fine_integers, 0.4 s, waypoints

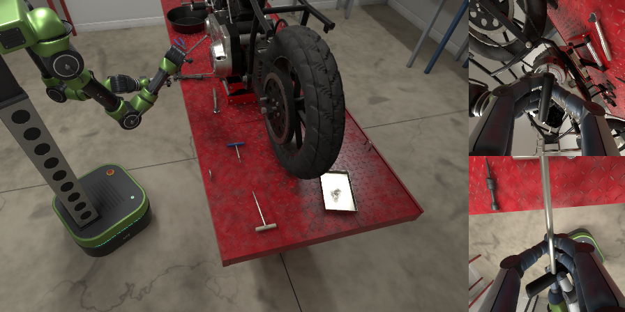R 572 -170 964, 13 22 -97, -48 -84 -26, 0, tips 0 -1 143, 12 5 146, -12 5 145. L 518 -164 960, 87 -50 0, 35 60 -72, 9, tips 0 14 143, 12 -12 146, -12 -13 145. Base. Camera -165 -1317 1906, 47 46 -76, 72 -70 2
57217,-16968,96438,-27890,7480,-956,0,0,-86,14334,1151,452,14566,-1152,487,14549,51838,-16393,96042,-2297,16490,-10226,911,0,1369,14337,1152,-1191,14567,-1152,-1313,14507,0,0,0

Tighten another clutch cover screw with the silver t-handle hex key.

57221,-16959,96492,-27892,7479,-962,0,0,805,13907,1151,-282,14220,-1151,-207,14184,51918,-16201,95843,-892,16388,-8957,0,0,-564,13416,1152,698,13673,-1151,547,13642,-1,-5,-2
